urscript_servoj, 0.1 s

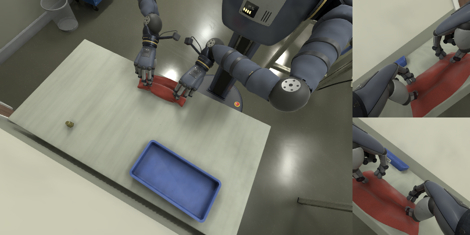R joints 2 75 -31 131 11 -31 63, 460 -244 910, 35 20 -91, 87 27 40, 17, tips 15 32 124, 23 63 125, 6 65 125, -10 41 66, -21 39 59. L joints 81 -2 -114 113 -163 99 -57, 438 -107 907, 39 -11 -91, -92 3 -40, 23, tips 15 -28 124, 24 -65 126, 6 -66 125, -10 -41 67, -21 -39 60. Torso joints 706. Camera 756 48 1536, -33 -16 -93, -54 84 5
servoj([0.0314, 1.3048, -0.5367, 2.2870, 0.1837, -0.5407, 1.1019]) # right
rq_move(211) # right
set_thumb([0.015, 0.032, 0.124]) # right
set_index([0.023, 0.063, 0.125]) # right
set_middle([0.006, 0.065, 0.125]) # right
set_ring([-0.010, 0.041, 0.066]) # right
set_little([-0.021, 0.039, 0.059]) # right
servoj([1.4095, -0.0291, -1.9972, 1.9661, -2.8503, 1.7334, -1.0019]) # left
rq_move(195) # left
set_thumb([0.015, -0.028, 0.124]) # left
set_index([0.024, -0.065, 0.126]) # left
set_middle([0.006, -0.066, 0.125]) # left
set_ring([-0.010, -0.041, 0.067]) # left
set_little([-0.021, -0.039, 0.060]) # left
set_torso([0.706])

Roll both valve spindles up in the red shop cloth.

servoj([0.0283, 1.2911, -0.5416, 2.2748, 0.1744, -0.5353, 1.0959]) # right
rq_move(238) # right
set_thumb([0.016, 0.041, 0.122]) # right
set_index([0.023, 0.058, 0.124]) # right
set_middle([0.006, 0.060, 0.124]) # right
set_ring([-0.010, 0.041, 0.064]) # right
set_little([-0.021, 0.039, 0.057]) # right
servoj([1.4033, -0.0286, -2.0074, 1.9550, -2.8591, 1.7229, -0.9974]) # left
rq_move(211) # left
set_thumb([0.015, -0.030, 0.124]) # left
set_index([0.024, -0.063, 0.126]) # left
set_middle([0.006, -0.064, 0.125]) # left
set_ring([-0.010, -0.041, 0.066]) # left
set_little([-0.021, -0.039, 0.059]) # left
